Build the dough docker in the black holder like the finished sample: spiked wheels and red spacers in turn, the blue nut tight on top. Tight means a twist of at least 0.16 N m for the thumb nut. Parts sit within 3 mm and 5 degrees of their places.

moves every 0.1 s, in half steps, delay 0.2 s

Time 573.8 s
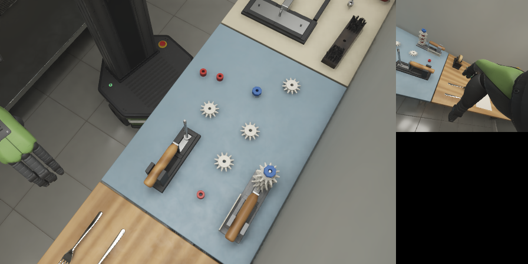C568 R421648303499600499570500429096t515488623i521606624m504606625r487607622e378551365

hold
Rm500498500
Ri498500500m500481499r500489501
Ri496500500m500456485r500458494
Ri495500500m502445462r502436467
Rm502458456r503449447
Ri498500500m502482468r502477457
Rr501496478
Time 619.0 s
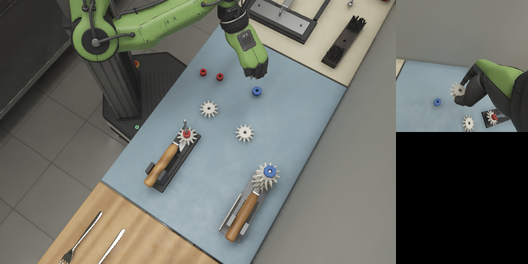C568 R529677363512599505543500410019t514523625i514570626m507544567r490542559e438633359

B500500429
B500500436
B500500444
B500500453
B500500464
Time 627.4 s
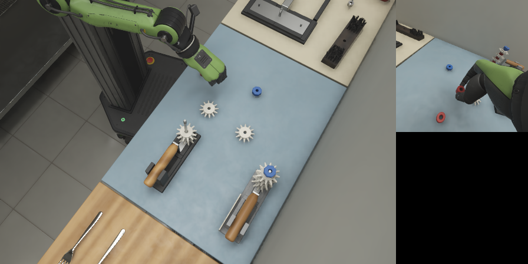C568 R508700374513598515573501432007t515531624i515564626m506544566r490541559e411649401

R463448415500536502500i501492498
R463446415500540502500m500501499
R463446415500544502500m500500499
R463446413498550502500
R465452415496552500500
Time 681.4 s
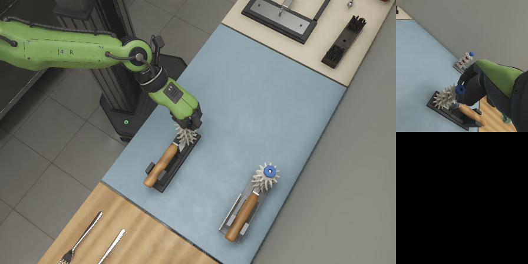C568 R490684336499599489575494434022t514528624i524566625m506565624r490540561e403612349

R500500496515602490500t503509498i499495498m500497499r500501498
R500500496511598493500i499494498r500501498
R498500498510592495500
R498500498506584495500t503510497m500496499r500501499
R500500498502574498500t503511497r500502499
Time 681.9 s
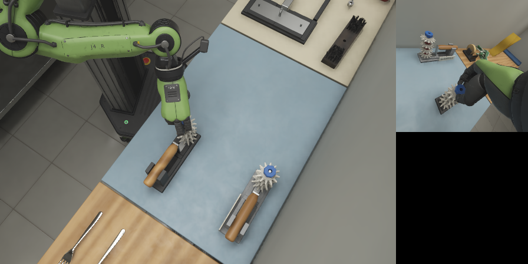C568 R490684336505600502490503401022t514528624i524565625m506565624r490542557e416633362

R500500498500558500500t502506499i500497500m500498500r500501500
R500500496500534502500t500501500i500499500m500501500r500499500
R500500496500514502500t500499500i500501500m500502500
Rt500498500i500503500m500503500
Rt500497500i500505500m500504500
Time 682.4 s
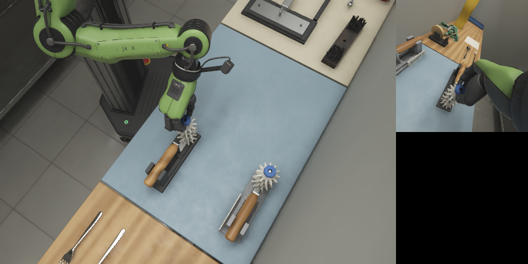C568 R490684335507600500441504420024t513526624i524566625m506565624r490542556e427638366

Rt501495500i500506500m500506500r500500502
Rt501494500i500505500m500506501r500499505
Rt501496500r500500507
Ri500502500r500499506
R498498500500480500500m500501500r500499505
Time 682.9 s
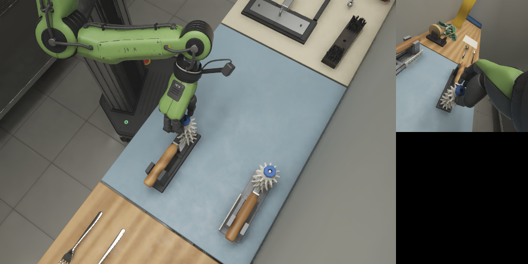C568 R490685335507600500441504420037t514520624i524572625m506572625r490541559e427638366

R498496500500442500500
R498496500496410502500r500500502
R500498502494398505500
R502500504491396507500
R502500504487394509500
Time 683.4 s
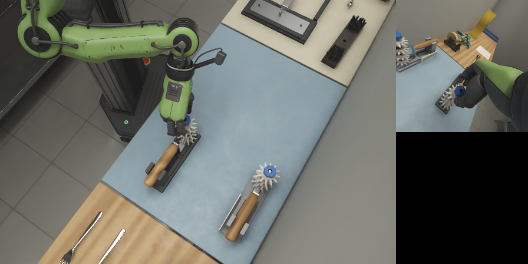C568 R490684335505600501485502401039t514519624i524574625m506574625r490540566e413630360

R503500506485394512500
R503500506483394512500
R502500504483394512500
R500502504481394512500
R500504504483396510500t501505500i500495500m500495500
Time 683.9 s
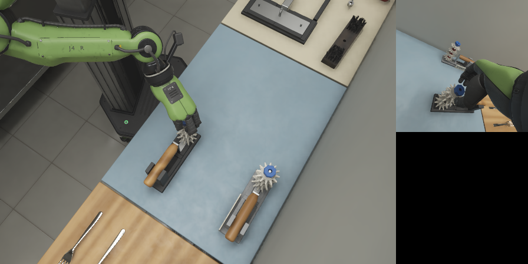C568 R490684336498599486581493442039t514519624i524574625m506574625r490540566e403607345

R500502502483400508500
R498500502486420503500m500495500
R498500500494460501500t500504500i500495500m500495500
R498500500500490500500
Rt500503500
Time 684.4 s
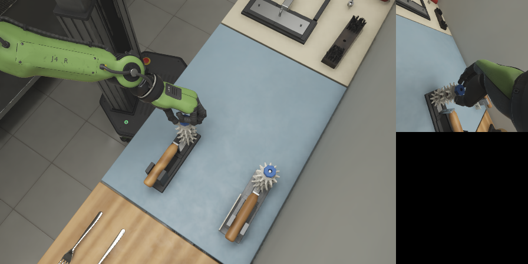C568 R490684337508596474599496514030t515524624i524569625m506568625r490540566e408590335

R502500500502512500500
R504500498506538499500t500506499i499497499m500497499r500500498
R502500500510562499500t501511497i499495498m500495498r500500497
R502498500514576495500t502512497i499494498
R500498500517586492500t502512497i499493498m500494498r500500497
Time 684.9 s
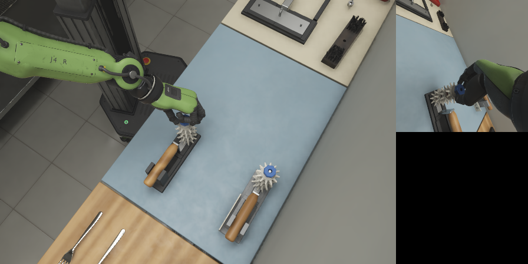C568 R490684336504597477600495496023t514527624i524566625m506565625r490540565e406595338

R500498500517594490500r500500497
R502498498517600488500
R502500498517602488500r500500497
R502500498517602488500t503510498i499494499m499496499
R500500496515602490500r500501497
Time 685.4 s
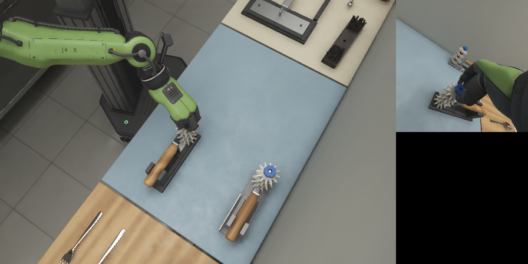C568 R490684336499600493561495421021t514528624i524565625m507564624r490540561e404617353

R500500496511600493500t503509498
R500500498509594493500t502508498i499496499m500498499r500501498
R500500500506584495500t501506498m500499500r500501499
R500500500502574498500t501505499i500497499r500501499
R500500500500558500500t501503499i500498499m500499500
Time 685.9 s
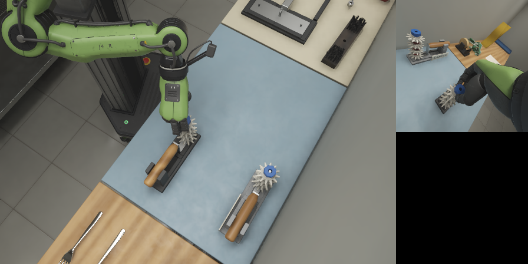C568 R490685336507600502473504404022t515527624i524565625m506563624r490541557e419635364

R500500500500534502500t501501500i500499500m500499500r500499501
R500498498500494502500t501499500i500501500m500501500r500499501
R500498496498446500500t501498500i500503500m500503500
R498498496496412502500t500497500i500504500m500504500
R498498500493398507500t500494500i500507500m500508500r500500502
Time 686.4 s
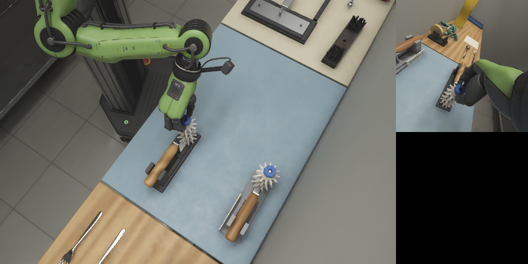C568 R490684336507600501450505413024t515526624i524566625m506564625r490541557e422636364

R502498502489394507500t500494500r500499505
R504500504487392509500t500495500m500505500r500499506
R505500506485392510500t500499500r500499506
R503500506483392512500t500501500
R503502506481392512500
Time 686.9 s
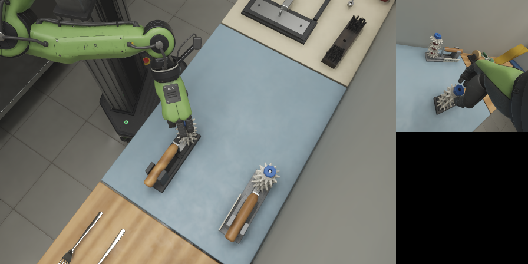C568 R490684336500600496543496410040t515518624i524573625m506573625r490540563e405618353

R500502504481394512500r500500501
R500502504483396510500t500505500i500496500m501496500
R500502504483398508500
R500500502486418505500t500505500i500496500
R498500502494458503500t500504500i500496500m500496500
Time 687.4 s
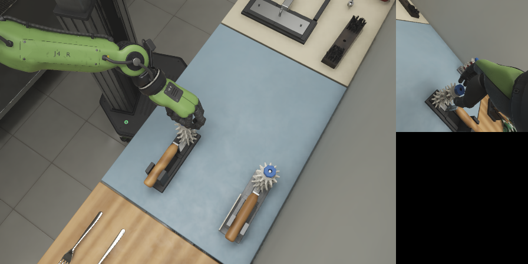C568 R490684337502597478599494486035t515522624i524571625m506571625r490540566e406594337

R500500502500488500500t500504500i500496500m500496500
R500498500t499500500i499500500m500501500
R500498500502512500500t500504499i499500500m499500500r500500499
R502498500506538499500t501509498i499498499m499498499r500500497
R502498500510562497500t501513497i500493499m500494499
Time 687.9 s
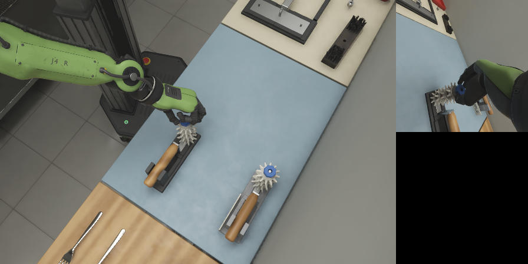C568 R490684337507597475599496514027t515525624i524567625m507568625r490540566e409590335

R502498500514576495500r500500497
R500498498515586490500m500493498r500500497
R500500498517594490500t502511498i499494499
R500500498517600488500i499494498r500500497
R500502496517602488500r500501497
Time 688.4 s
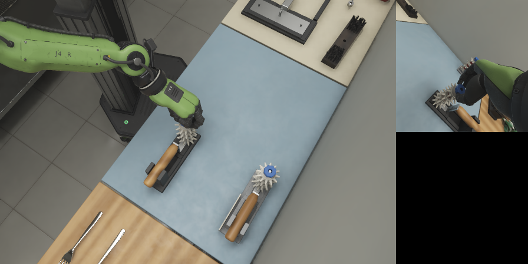C568 R490684336499599485586493449022t515529624i524565625m506567625r490540561e403607345

R499502494517602490500t501509498i499496499m500495499
R500500496515602490500t501508498i499497499m500496499r500501498
R498500496511598493500t502507498r500501498
R498502496510592495500t502506498m500497499r500501499
R498502496506584497500i500498500m500497500r500501500
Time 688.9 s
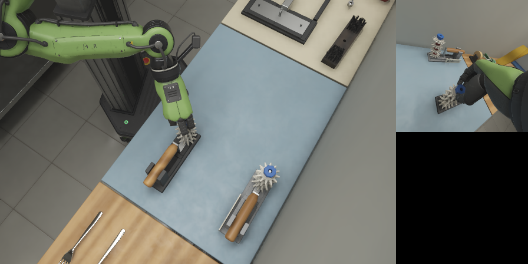C568 R490684336504600501507501400022t514529624i524565625m506566625r490541557e413630361

R498500498502574500500t502508498i500497499
R498502498500556500500t501505499i500498500m500498500
R498502498500532500500t500501500i499500500m500499499
R498500498500514502500t500498500i499501500m500501499
Rt500497500i500503500m500502500
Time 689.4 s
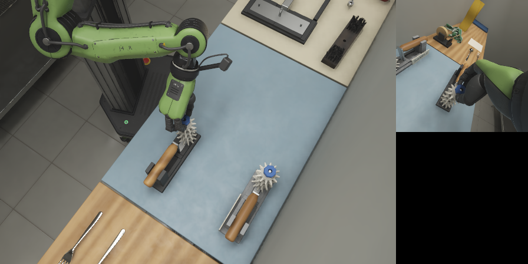C568 R490685336508600501444505417023t515528624i524565625m506567625r490542557e426638366

R500502498500502500500t500496500i500504500m500504500
Rt500494500i500506500m500506500r500499501
Ri500505500m500504500r500498505
Ri500504500r500498506
R500498500500480500500m500501501r500499506
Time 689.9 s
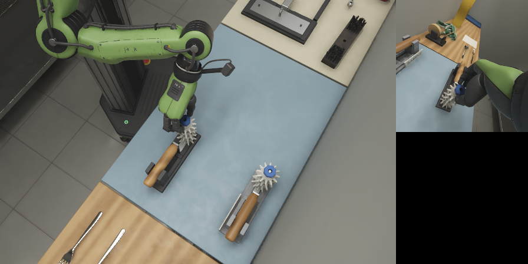C568 R489685336507600500440505420034t514522624i523571625m506572624r490542558e427638366

R500496498500440500500t501499500r500500504
R498496500496410502500r500500503
R498498502494398505500
R502500502491394507500
R504500504487394509500
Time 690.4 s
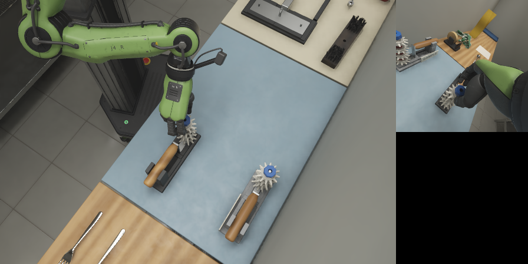C568 R490684336505600502484502401039t515520624i524573625m506574625r490540565e413631361

R505500506485394510500
R502500504483392512500
R500500504481394512500
R500500504483396510500
R500502504483398510500t500505500i500495500m500495500
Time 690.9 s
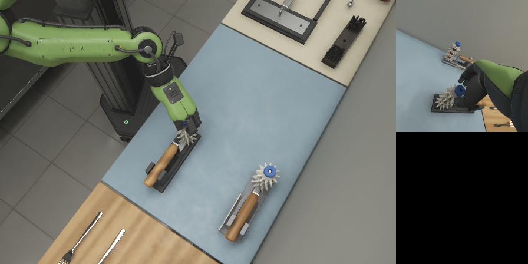C568 R490684336498599488575494434039t515520624i524574625m506574625r490540566e403608346

R500502502483400508500
R498500502486420503500i500495500m500495500
R498500502494458501500t500503500i500495500m500495500
Rt500503500
Rt500503500
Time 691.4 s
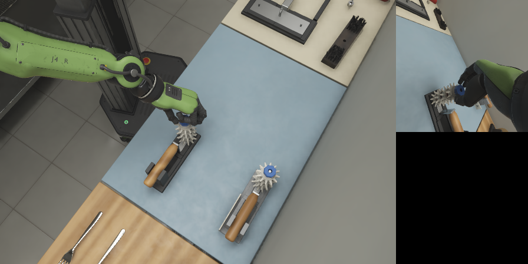C568 R490684337508596475599496513029t515524624i524568625m506568625r490540566e408590335

R500500500502512500500t500501500
R502500498506538499500t500505499i500497499m500496498r500500498
R502500498512562499500t501508498i499496499m500495498r500500497
R502498498514576495500
R500498498515586492500t502508498i499495499m499495499r500500497
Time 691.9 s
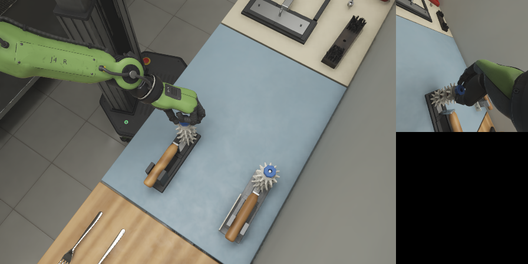C568 R490685337504597477600495496024t515526624i524565625m507565625r490540565e406595338

R500500500517594490500r500500497
R502500498517600490500
R502500498517602488500t501509498r500500497
R502500498517602488500t502510498i499494498m500496498
R500500496515602490500m500495498r500501497
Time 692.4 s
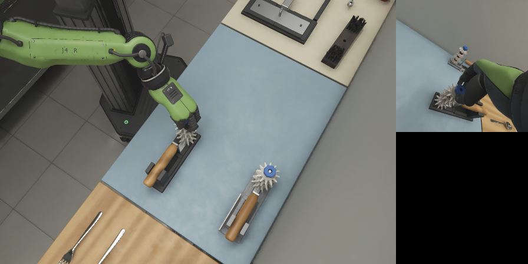C568 R490685336499600493560495420022t515527624i524565625m506564625r490540560e404618353

R500500496511598493500
R500500498508592495500i499495499m500497499
R500500500506584497500r500501499
R500500500502574498500t502509498
R500500500500558500500t501505499i500497499m500498500
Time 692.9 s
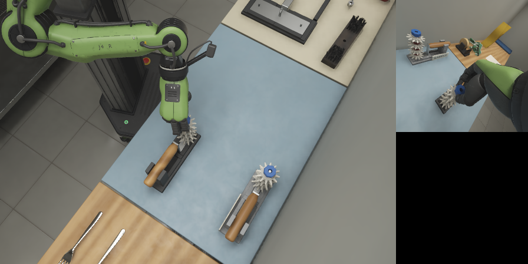C568 R490685336507600502474504404022t514527624i524565625m506564624r490541557e420635364

R500500500500534502500t500501500i500499500m500499500r500499500
R500498500500494502500t500498500i500501500m500501500
R500498498498446500500t500497500i500503500m500502500
R500498498496412502500t500496500i500504500m500504500
R500498500492398505500t500494500i500506500m500508500r500500502
